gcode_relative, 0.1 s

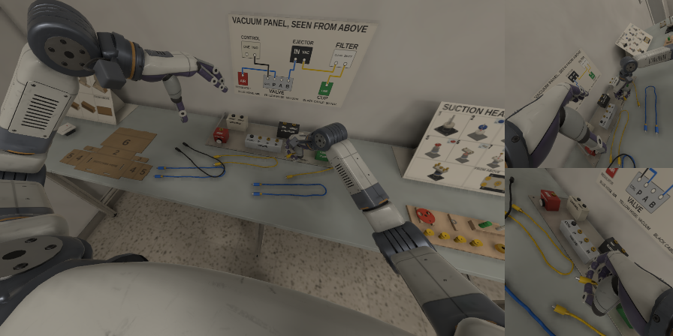R 624 -20 69, -6 12 -99, 87 50 1, 1, tips 17 35 106, 21 56 107, 6 45 62, -10 43 56, -22 42 51. L 459 220 377, 26 -22 -94, -72 60 -35, 96, tips 15 12 123, 21 -106 124, 4 -106 125, -13 -107 122, -28 -104 102. Base. Head 14 52. Camera 123 18 608, 59 15 -79, 24 -97 0

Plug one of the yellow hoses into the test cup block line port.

T1 G91 G1 X6.2 Y-8.2 Z11.2 A-4.7 B-3.0 C-0.1 S0.0
T1 M100 (thumb) 0.2 2.2 -1.8
T1 M100 (index) 0.7 -1.2 -2.0
